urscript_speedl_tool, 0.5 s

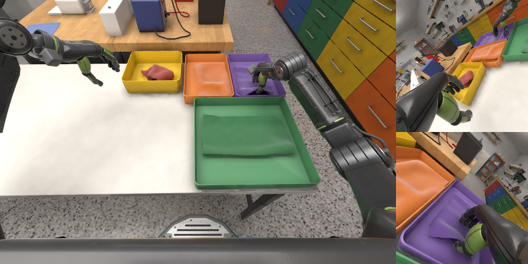R 249 467 565, -1 99 15, -3 -15 99, 43, tips 15 18 124, 21 75 125, 4 76 125, -12 76 122, -28 78 109. L -290 337 457, 12 98 17, -58 21 -79, 54, tips 15 -12 124, 21 -81 125, 4 -81 125, -13 -81 122, -27 -84 109. Base. Head 0 55. Camera 504, 0 82 57, 100 0 0

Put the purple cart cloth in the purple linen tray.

speedl(in_tool([-0.001, -0.008, -0.003, 0.13, 0.00, 0.00]), a=5) # right
rq_move(111) # right
set_thumb([0.002, -0.011, 0.000]) # right
set_index([0.000, 0.013, 0.000]) # right
set_middle([0.000, 0.011, 0.000]) # right
set_ring([0.000, 0.009, 0.000]) # right
set_little([0.000, 0.011, 0.000]) # right
speedl(in_tool([0.000, 0.000, 0.000, 0.00, 0.00, 0.00]), a=5) # left
rq_move(113) # left
set_thumb([0.000, 0.000, 0.000]) # left
set_index([0.000, 0.000, 0.000]) # left
set_middle([0.000, 0.000, 0.000]) # left
set_ring([0.000, 0.000, 0.000]) # left
set_little([0.000, 0.000, 0.000]) # left
set_base([0.000, 0.000, 0.000])
set_head([0.00, 0.00])
